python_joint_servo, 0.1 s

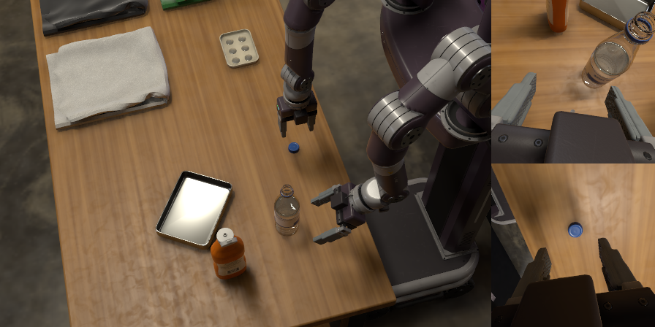R joints -19 48 36 94 -4 2 -67, 367 -86 121, 0 0 -100, 100 -1 0, 65. L joints 17 32 78 84 -25 -57 -9, 397 207 144, 69 -17 -71, -24 -97 -1, 94. Torso joints 882. Camera 689 950 1668, -9 -53 -85, -97 25 -5
right.servo_j([-0.323, 0.830, 0.636, 1.642, -0.069, 0.034, -1.172])
right.gripper.move(0.065)
left.servo_j([0.291, 0.559, 1.356, 1.470, -0.438, -1.001, -0.154])
left.gripper.move(0.094)
torso.move(0.882)

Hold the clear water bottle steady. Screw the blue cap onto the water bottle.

right.servo_j([-0.308, 0.905, 0.636, 1.586, -0.136, 0.016, -1.234])
right.gripper.move(0.061)
left.servo_j([0.345, 0.685, 1.373, 1.349, -0.586, -1.096, -0.195])
